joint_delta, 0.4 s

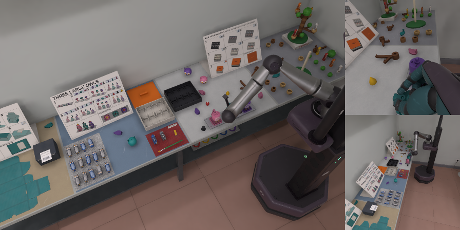R joints -43 69 37 82 104 -97 37, 411 353 89, 70 -4 -71, -6 -100 0, 1, tips 15 34 124, 16 58 126, 6 43 74, -10 40 66, -21 39 59. Torso joints 680. Base. Camera -463 1087 1526, 54 -21 -81, -42 -90 -5

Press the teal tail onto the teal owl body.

R499502500498500500500499t500506498i501492498m500500499r500500500l500500500 B500500500
